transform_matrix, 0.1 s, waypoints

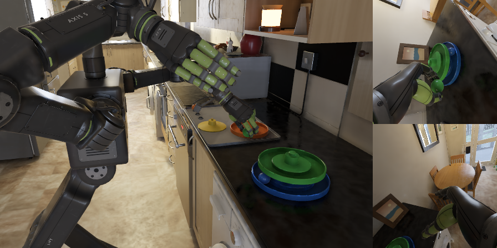R 294 -379 432, 79 6 -61, 8 -100 0, 96, tips 15 -12 123, 21 106 124, 4 106 125, -13 107 122, -28 104 102. L 529 -20 128, 52 14 -84, -33 94 -4, 31, tips 16 -22 125, 24 -68 126, 6 -67 125, -10 -43 56, -22 -41 51. Base. Camera 128 -881 528, 18 91 -37, 98 -20 -1
right matrix: 0.604 0.082 0.793 0.294 0.053 -0.997 0.062 -0.379 0.795 0.005 -0.607 0.432; gripper: 0.096; thumb: 0.015 -0.012 0.123; index: 0.021 0.106 0.124; middle: 0.004 0.106 0.125; ring: -0.013 0.107 0.122; little: -0.028 0.104 0.102
left matrix: -0.791 -0.328 0.517 0.529 -0.300 0.944 0.141 -0.020 -0.534 -0.043 -0.845 0.128; gripper: 0.031; thumb: 0.016 -0.022 0.125; index: 0.024 -0.068 0.126; middle: 0.006 -0.067 0.125; ring: -0.010 -0.043 0.056; little: -0.022 -0.041 0.051
base: 0.000 0.000 0.000

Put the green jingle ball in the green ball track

right matrix: 0.603 0.083 0.793 0.294 0.054 -0.997 0.063 -0.379 0.796 0.005 -0.606 0.432
left matrix: -0.812 -0.215 0.543 0.537 -0.203 0.976 0.083 -0.099 -0.547 -0.043 -0.836 0.124; gripper: 0.017; thumb: 0.018 -0.040 0.120; index: 0.022 -0.057 0.123; middle: 0.006 -0.061 0.123; ring: -0.011 -0.042 0.057; little: -0.021 -0.041 0.052
